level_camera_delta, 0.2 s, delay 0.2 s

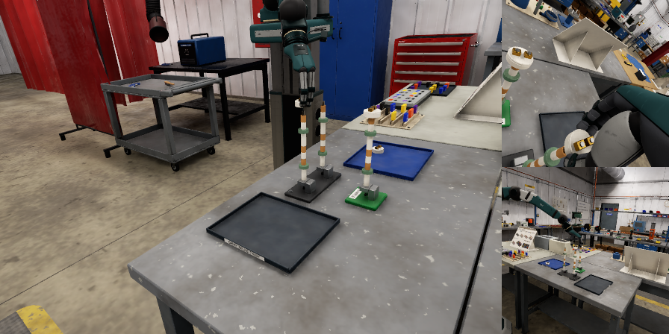R 124 197 826, -2 100 -1, 3 -1 -100, 33, tips 15 22 124, 21 69 125, 5 71 125. Base. Camera 473, -3 42 91, 100 8 0

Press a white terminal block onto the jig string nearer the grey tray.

R501509499500502499485t500511498i499495499m500494499 B500500500
